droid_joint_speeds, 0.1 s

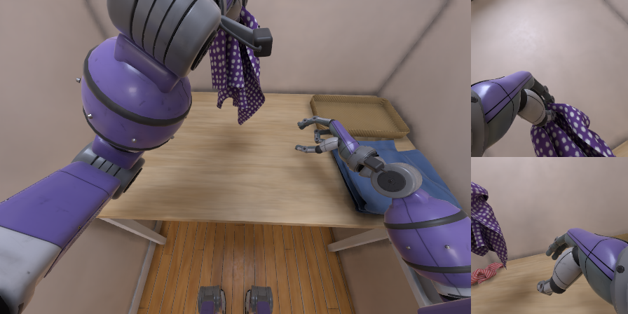R joints 12 38 4 121 68 -30 28, 482 -190 960, 37 79 -50, 92 -24 31, 55, tips 15 12 124, 24 82 125, 6 82 125, -10 40 66. L joints 78 12 -39 129 -3 -88 38, 545 -1 1222, 75 -16 -64, -63 13 -77, 0, tips 14 -40 123, 24 -52 124, 6 -52 124, -10 -43 56. Torso joints 443. Base. Head 0 54. Camera 154 0 1317, 58 0 -81, 0 -100 0

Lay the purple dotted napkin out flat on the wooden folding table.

[0.05, -0.29, 0.01, -0.01, -0.13, -0.11, 0.46, 0.43, 0.000, 0.000, 0.000, 0.000, 0.000, 0.000, 0.000, 0.000, 0.000, 0.000, 0.000, 0.000, 0.17, -0.03, -0.21, -0.06, -0.16, -0.18, 0.20, 0.99, 0.000, 0.000, 0.000, 0.000, 0.000, 0.000, 0.000, 0.000, 0.000, 0.000, 0.000, 0.000, -0.003, 0.000, 0.000, 0.00, 0.00, 0.00]
